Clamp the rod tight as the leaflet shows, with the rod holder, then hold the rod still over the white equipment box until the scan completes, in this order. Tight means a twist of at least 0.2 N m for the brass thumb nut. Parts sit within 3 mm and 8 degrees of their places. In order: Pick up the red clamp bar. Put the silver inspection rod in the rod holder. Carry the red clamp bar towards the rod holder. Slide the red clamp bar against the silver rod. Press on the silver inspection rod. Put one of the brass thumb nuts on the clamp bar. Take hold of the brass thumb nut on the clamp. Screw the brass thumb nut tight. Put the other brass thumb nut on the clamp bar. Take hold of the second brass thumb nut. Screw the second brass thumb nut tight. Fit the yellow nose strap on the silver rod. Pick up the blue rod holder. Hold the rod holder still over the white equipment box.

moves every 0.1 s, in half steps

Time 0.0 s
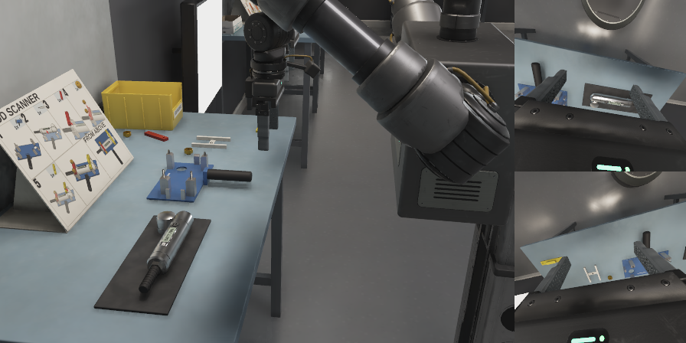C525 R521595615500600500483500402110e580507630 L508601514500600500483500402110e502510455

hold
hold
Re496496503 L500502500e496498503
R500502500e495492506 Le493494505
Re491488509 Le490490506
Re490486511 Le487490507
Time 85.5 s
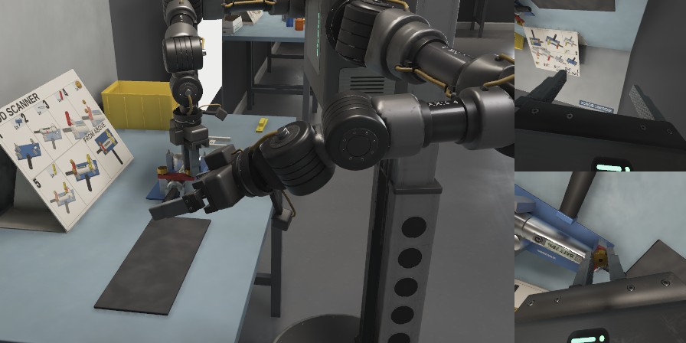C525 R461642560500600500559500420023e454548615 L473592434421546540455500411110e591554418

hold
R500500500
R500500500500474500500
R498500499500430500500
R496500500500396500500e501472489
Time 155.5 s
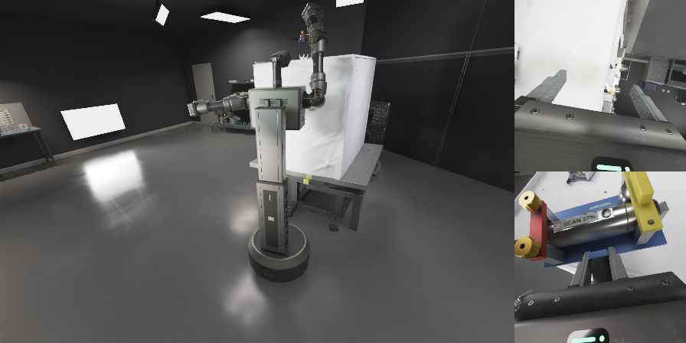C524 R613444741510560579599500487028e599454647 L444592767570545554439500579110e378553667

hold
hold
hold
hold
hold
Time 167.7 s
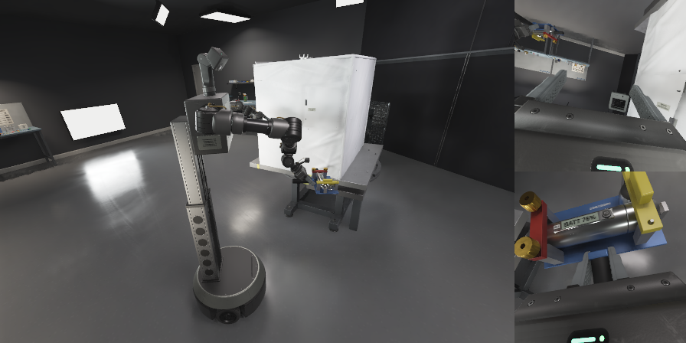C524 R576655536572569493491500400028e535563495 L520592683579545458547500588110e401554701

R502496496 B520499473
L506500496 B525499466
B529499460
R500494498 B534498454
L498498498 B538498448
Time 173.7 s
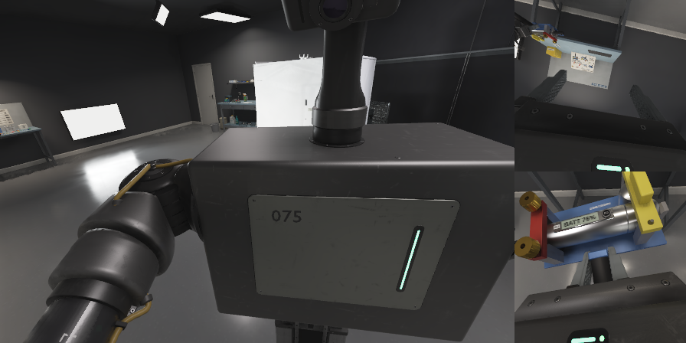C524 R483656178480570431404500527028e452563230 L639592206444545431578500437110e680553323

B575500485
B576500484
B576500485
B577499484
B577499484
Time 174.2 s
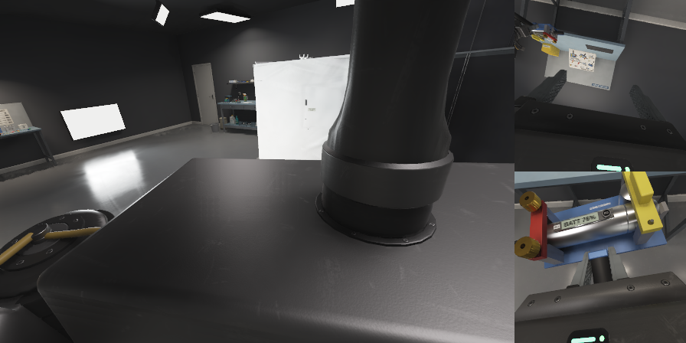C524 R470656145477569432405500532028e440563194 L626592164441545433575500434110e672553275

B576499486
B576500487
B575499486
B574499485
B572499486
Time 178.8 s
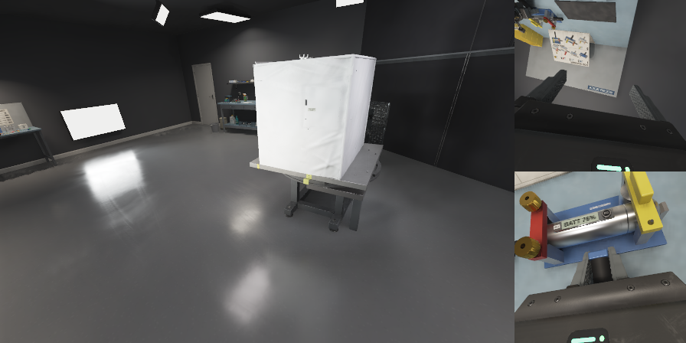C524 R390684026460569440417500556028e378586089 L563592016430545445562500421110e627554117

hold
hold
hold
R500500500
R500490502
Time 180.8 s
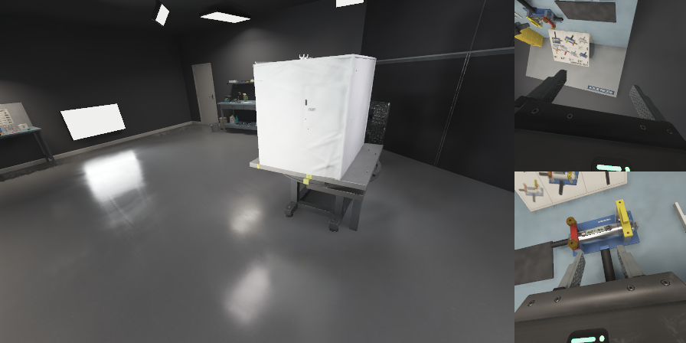C524 R398653037460569440417500556056e374573085 L563592017430545445562500421110e627554117

hold
hold
hold
hold
hold
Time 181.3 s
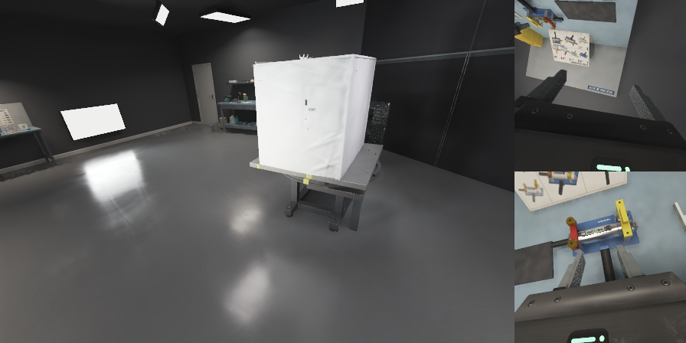C524 R398653037460569440417500556056e374573085 L563592017430545445562500421110e627554117

hold
hold
hold
hold
hold
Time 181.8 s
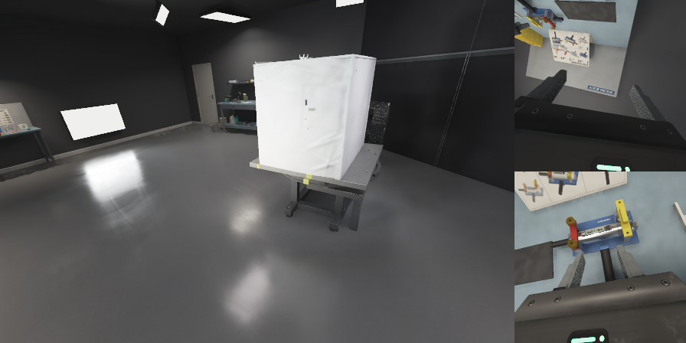C524 R398653037460569440417500556056e374573085 L563592017430545445562500421110e627554117

hold
hold
hold
hold
hold
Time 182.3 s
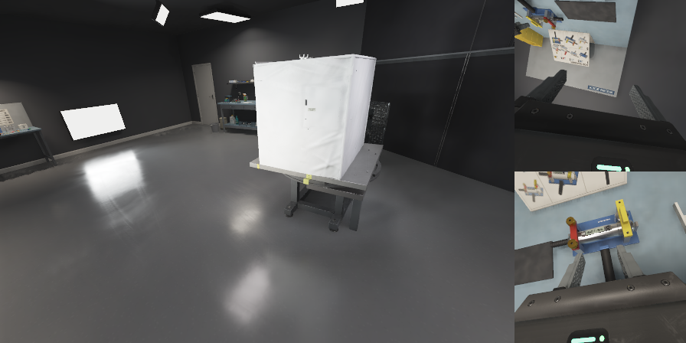C524 R398653037460569440417500556056e374573085 L563592017430545445562500421110e627554117

done
